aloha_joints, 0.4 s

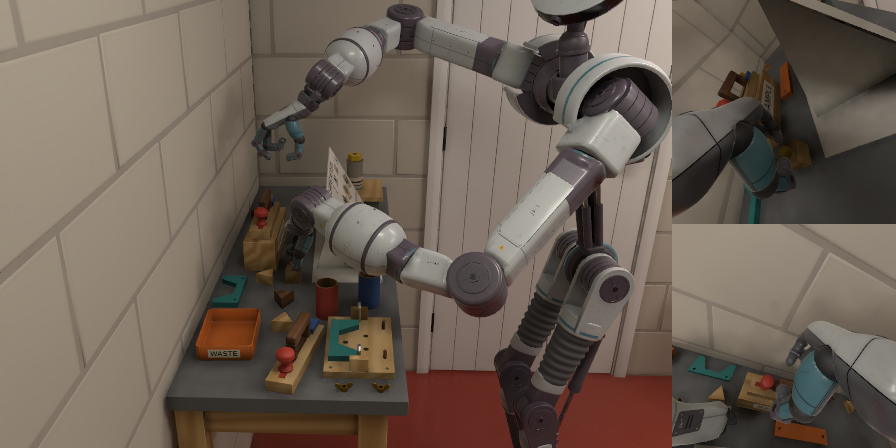R joints 120 43 -114 106 62 -63 91, 759 -149 306, 6 13 -99, 96 -27 2, 23, tips 24 28 133, 25 88 135, 8 54 93. L joints 52 22 -47 88 59 -63 -44, 731 -28 50, 26 -1 -96, -17 98 -5, 15, tips 24 -34 133, 26 -83 136, 9 -55 93. Torso joints 555. Base. Camera 692 1511 815, -5 -92 -39, -100 5 0
[0.912, 0.392, -0.822, 1.537, 1.037, -1.102, -0.769, 0.12, 0.024, -0.034, 0.133, 0.026, -0.083, 0.136, 0.009, -0.055, 0.093, 2.086, 0.752, -1.990, 1.842, 1.079, -1.096, 1.581, 0.20, 0.024, 0.028, 0.133, 0.025, 0.088, 0.135, 0.008, 0.054, 0.093, 0.555, 0.000, 0.000, 0.000]

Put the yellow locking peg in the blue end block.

[0.904, 0.391, -0.825, 1.530, 1.032, -1.089, -0.776, 0.12, 0.024, -0.033, 0.133, 0.026, -0.083, 0.136, 0.009, -0.055, 0.093, 2.085, 0.752, -1.990, 1.842, 1.079, -1.095, 1.581, 0.20, 0.024, 0.027, 0.133, 0.025, 0.088, 0.135, 0.009, 0.054, 0.092, 0.555, 0.000, 0.000, 0.000]
